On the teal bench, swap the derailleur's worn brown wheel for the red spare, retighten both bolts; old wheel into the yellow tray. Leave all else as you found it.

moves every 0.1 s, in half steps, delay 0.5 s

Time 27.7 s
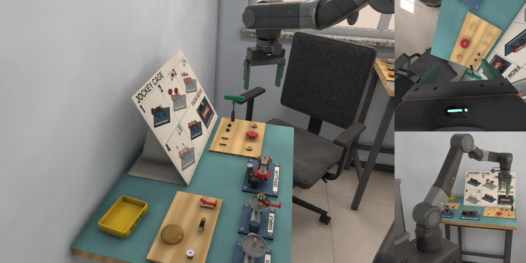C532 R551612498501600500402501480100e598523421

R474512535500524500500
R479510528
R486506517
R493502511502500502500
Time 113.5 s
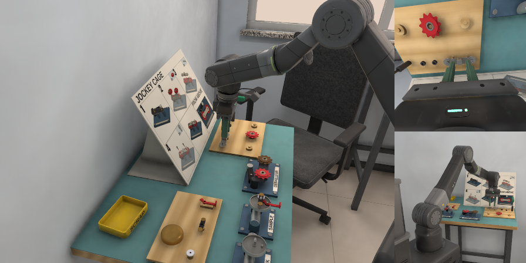C532 R524648482499600500474500403026e576540422

R547496435
R544496442
R538496451
R532496458
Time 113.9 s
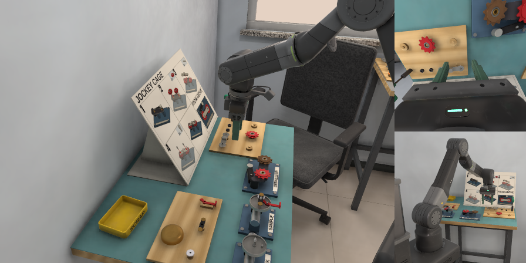C532 R533642469499600500474500403058e584528414

R526498467
R520498474
R514498483
R509496488
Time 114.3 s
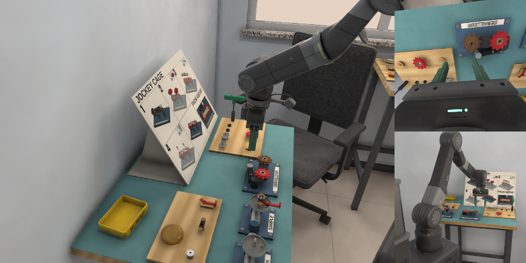C532 R544641455499600500474500403058e591520405

hold
hold
hold
R502514498
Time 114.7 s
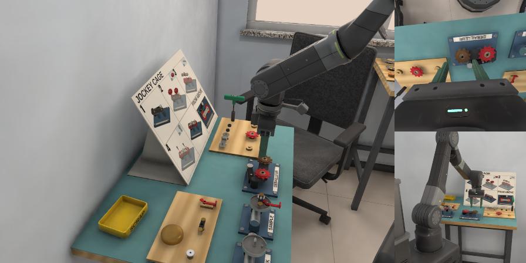C532 R549641447499600500474500403058e595516401

R505528497
R505532497
R502528498
R500522500
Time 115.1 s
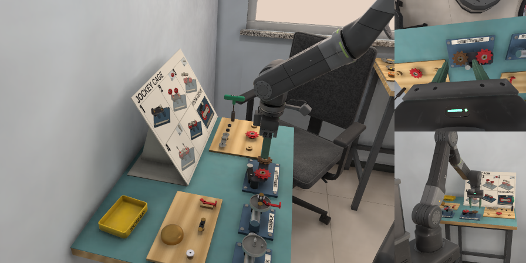C532 R550640446499600500474500403058e596515400

R500516500
hold
hold
R502498498500500500460
